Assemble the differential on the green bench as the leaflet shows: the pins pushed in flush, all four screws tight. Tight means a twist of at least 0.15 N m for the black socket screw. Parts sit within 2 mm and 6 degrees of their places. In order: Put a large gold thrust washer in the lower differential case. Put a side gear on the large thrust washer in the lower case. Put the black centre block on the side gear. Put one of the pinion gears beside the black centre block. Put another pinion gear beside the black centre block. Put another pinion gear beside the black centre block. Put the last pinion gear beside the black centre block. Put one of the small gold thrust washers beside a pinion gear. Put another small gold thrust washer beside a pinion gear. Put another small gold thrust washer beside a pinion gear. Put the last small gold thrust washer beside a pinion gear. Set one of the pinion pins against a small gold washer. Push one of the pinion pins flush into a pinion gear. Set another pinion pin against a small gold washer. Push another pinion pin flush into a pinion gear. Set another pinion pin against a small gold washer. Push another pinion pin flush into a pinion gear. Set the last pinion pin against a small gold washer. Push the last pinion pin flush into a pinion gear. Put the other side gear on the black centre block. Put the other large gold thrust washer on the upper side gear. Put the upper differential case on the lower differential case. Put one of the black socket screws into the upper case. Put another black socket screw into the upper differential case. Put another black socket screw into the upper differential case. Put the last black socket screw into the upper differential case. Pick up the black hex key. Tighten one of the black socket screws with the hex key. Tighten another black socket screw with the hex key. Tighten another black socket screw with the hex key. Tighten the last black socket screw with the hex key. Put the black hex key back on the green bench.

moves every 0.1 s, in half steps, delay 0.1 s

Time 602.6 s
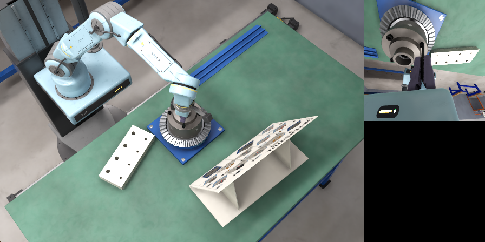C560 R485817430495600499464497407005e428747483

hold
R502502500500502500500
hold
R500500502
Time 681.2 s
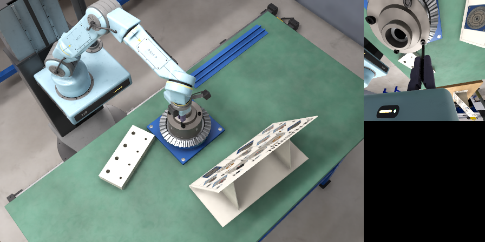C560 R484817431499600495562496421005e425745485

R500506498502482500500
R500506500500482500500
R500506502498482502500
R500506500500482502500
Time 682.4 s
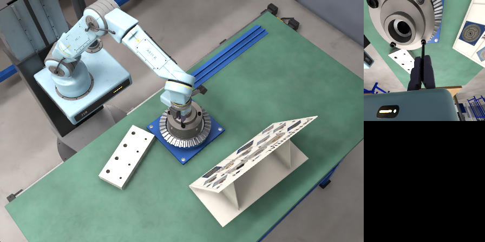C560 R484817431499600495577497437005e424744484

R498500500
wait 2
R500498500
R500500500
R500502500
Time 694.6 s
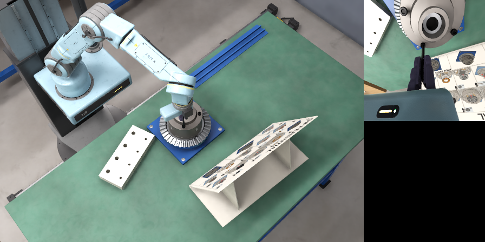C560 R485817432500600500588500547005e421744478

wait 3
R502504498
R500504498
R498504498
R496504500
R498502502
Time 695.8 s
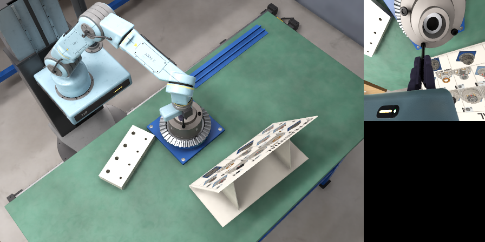C560 R485817432501600499588500547005e421744478

R504504504
R504504500
R504504496
hold
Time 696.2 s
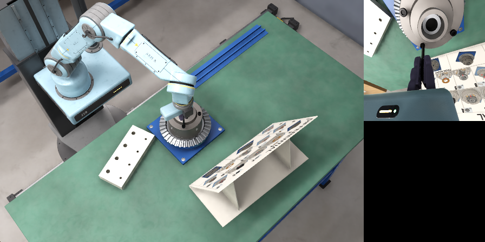C560 R486817432500600500588500547005e422744478

R500502494
hold
R498504494
R496504498
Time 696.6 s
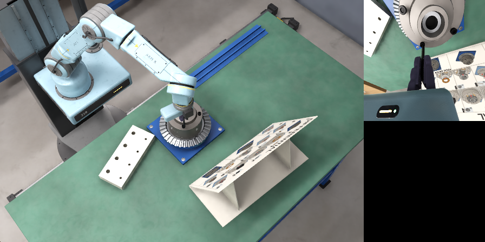C560 R486817432501600500588500547005e422744477

R494504500
hold
R498502502
R498502502
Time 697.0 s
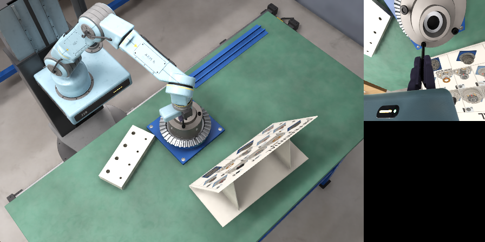C560 R485817432501600499588500547005e421744478

R498502504
R498504504
R498504504
R498502506
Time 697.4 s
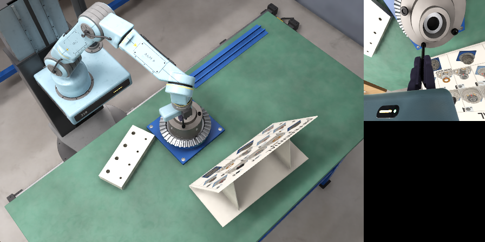C560 R485817432501600499588499547005e421743478

R500504506
hold
R502504504
R504504504
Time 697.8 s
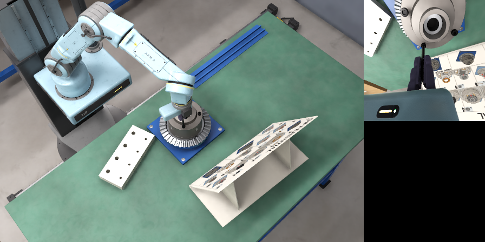C560 R485817432501600499588500547005e421743479

R506504504
R506502502
R506504502
R508504503
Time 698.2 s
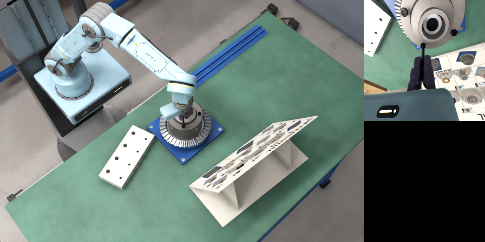C560 R486817433500600499588500547005e422744478

R504504496
R502502494
R499502492
R496504494
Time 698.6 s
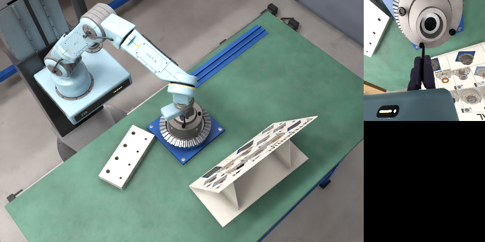C560 R486817432500600500588500547005e422744478

R496504496
R496502498
hold
R496504500
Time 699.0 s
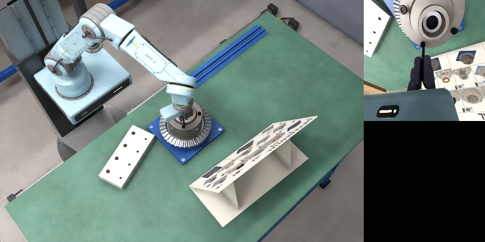C560 R485817432501600500588500547005e422744478

hold
R498502502
R498502502
R498502504
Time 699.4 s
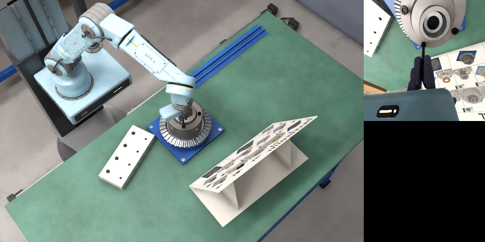C560 R485817432501600500588500547005e421744478

R502502504
R502502504
R504502502
R502502500
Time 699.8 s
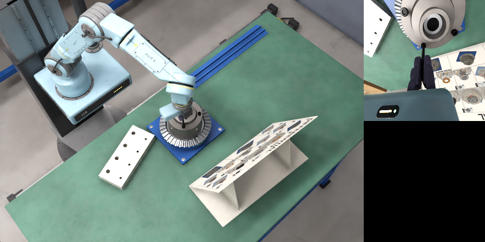C560 R485817432500600499588500547005e421744478

R502504500
R500504500
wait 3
R502504498
R504502498500502500500
hold
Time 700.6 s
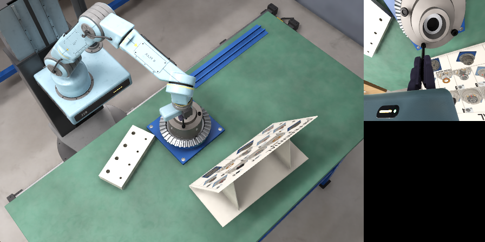C560 R485817432500600500588500547005e421744478

R504504498500498498500
R504502498500494498500
hold
R504504500498500498500
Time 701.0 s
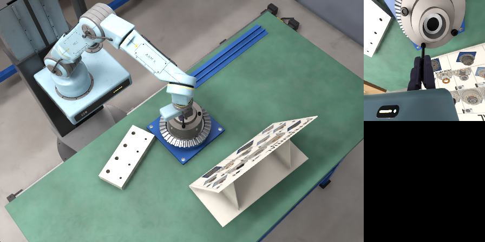C560 R485817432499600500587500549005e422744478

R504502498498506498500
hold
R502504498500500498500
R502504500500494498500
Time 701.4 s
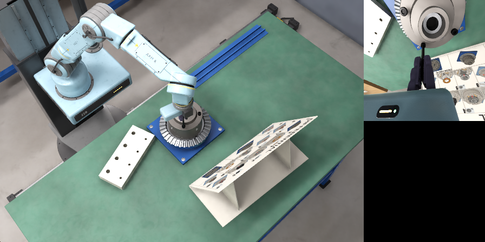C560 R485817432499600500589501546005e422744478

R502502498
R502502500
R502502500500504498500
R502502500500506498500
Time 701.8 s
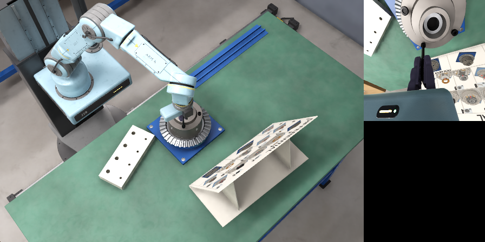C560 R485817432500600500588500548005e422744478

R502502502
R504502502500496500500
R504504502500492500500
hold
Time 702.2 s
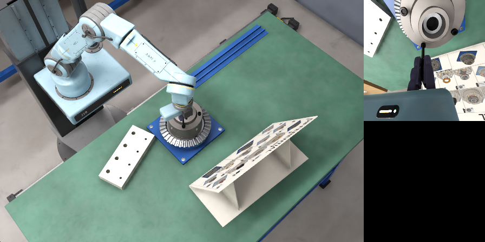C560 R485817432499600499588501548005e422744478

R504502504500504498500
R504502502500508498500
R504502500
R506502500502498498500
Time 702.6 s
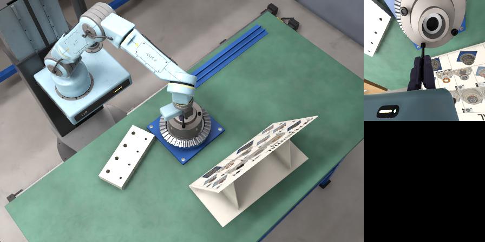C560 R485817432499600498589501546005e422744478

R504504498502492498500
hold
R502502498500502498500
R502502498500508498500
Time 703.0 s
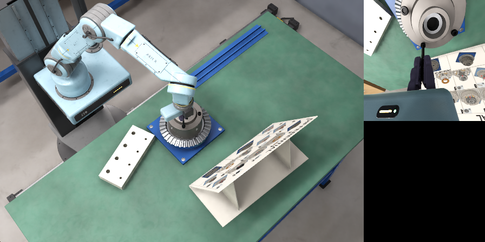C560 R485817432499600500587501549005e422744478

hold
R500504500500498498500
R498504500498494498500
R498502500500494498500
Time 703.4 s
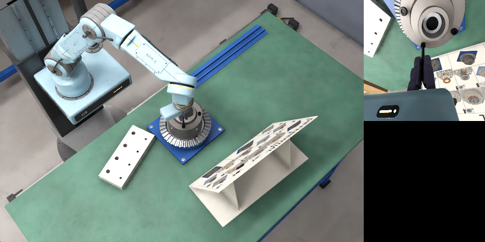C560 R485817432500600500588501547005e422744478

R500502502500500500500
R500502502500506500500
R502502502500506500500
R502502504502500500500
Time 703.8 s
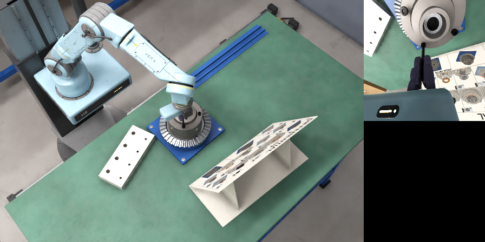C560 R485817432501600499589500546005e421744478

R502504504502494500500
R502504504502494500500
R504502504502498500500
R506502504502504500500
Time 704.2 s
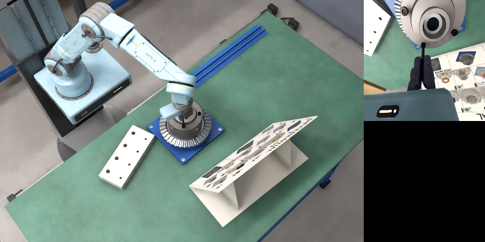C560 R485817432500600499587501549005e422744478

R506504502502506498500
hold
R506502500502496498500
hold
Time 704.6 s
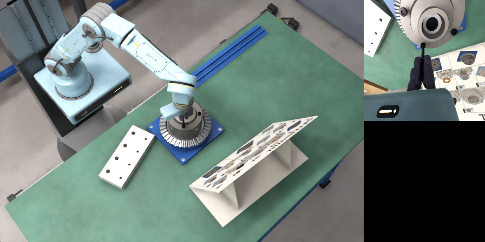C560 R486817432499600499589501547006e422744478

R502504500
hold
R498504498
R498502498
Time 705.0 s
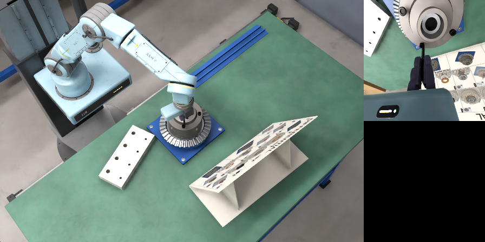C560 R486817432500600500588500548005e422744478

R498502498500498500500
R500502498
R500504496500502500500
R498502498500506500500
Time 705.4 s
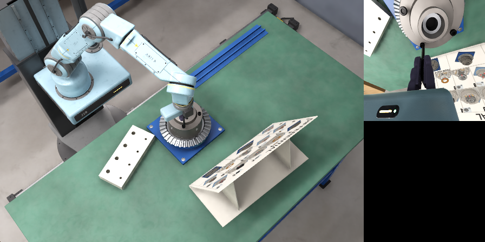C560 R486817432500600500587500549005e422744478

R498502498498506500500
R498504498498500500500
R500502498500494502500
R498502500500494502500
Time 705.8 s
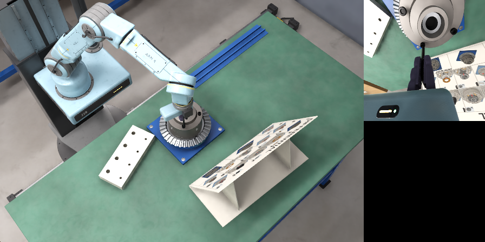C560 R486817432501600499588500547005e422744478

R498502500500498500500
R496504500500504500500
R498502502500508500500
R498502502500502500500
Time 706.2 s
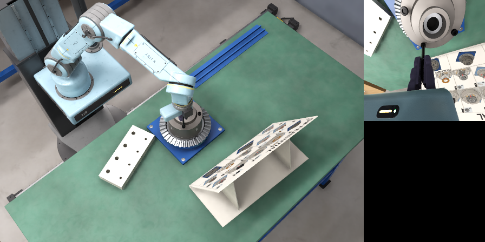C560 R485817432500600500588500547005e421744478

R500502502500496500500
R500504500
hold
hold
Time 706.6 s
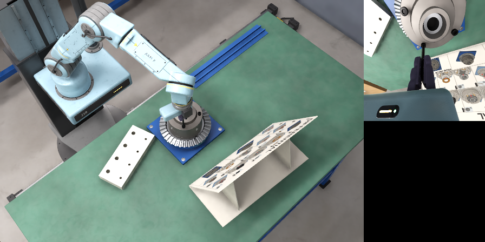C560 R485817432501600499588500548005e421744478

hold
R500504500502498500500
R500504504502496500500
R502504506
R501504508500504502500
R504502506502508502500
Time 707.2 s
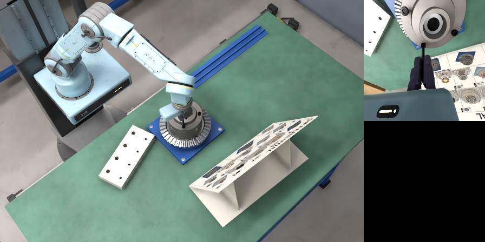C560 R485817432501600499587500549005e421744478

R503502508502504500500
R504504506502496498500
R506504504502492498500
R506504502
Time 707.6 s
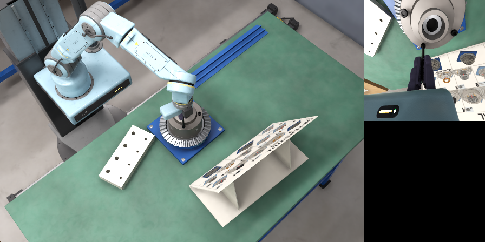C560 R485817433500600498588501548006e422744479

R506502500504498498500
R504502500
R500504498
hold
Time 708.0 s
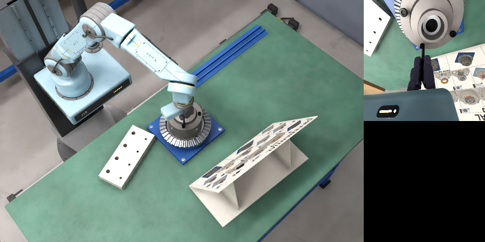C560 R486817433500600499587501549006e422744478

R498502498
hold
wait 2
R500502498500502500500
R502504496500506500500
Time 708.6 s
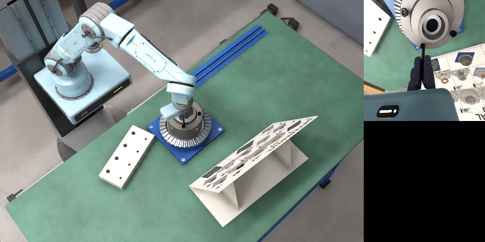C560 R485817433500600500587500549005e421744478

R502502498498508500500
R500502496498502500500
R500502496500494500500
R500502498500494500500
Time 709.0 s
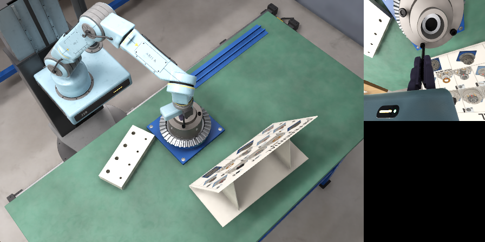C560 R486817432500600499589500546005e422744478

R500504500
R498502500500504500500
R500502500500508500500
R500502500500504500500
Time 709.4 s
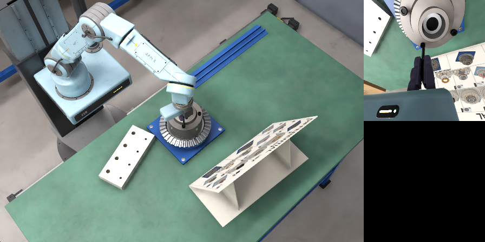C560 R485817432500600499588500548005e421744478

R500502502500496500500
R500504500500492500500
hold
R500502498502502502500
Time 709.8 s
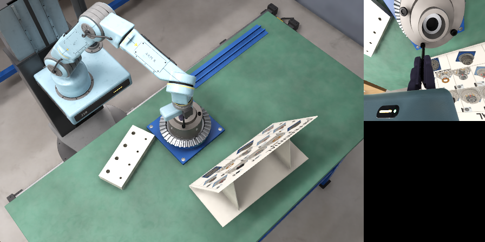C560 R485817432501600499587500549005e421744478

R498502500502508500500
R500502500500506500500
R500502500500498500500
R502502500500492500500
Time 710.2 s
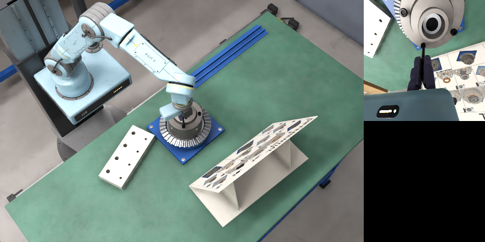C560 R485817432500600500589500546005e422744478

R502502500
R504502500500502500500
R504504500500506500500
R504504498500506500500
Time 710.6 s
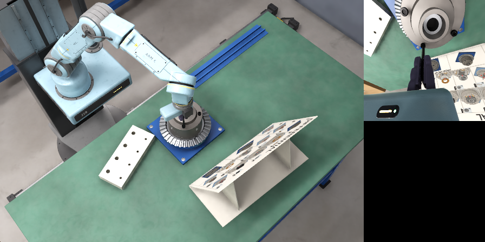C560 R485817432500600500588500548005e422744478

R502502498500500500500
hold
R500502500500498498500
hold
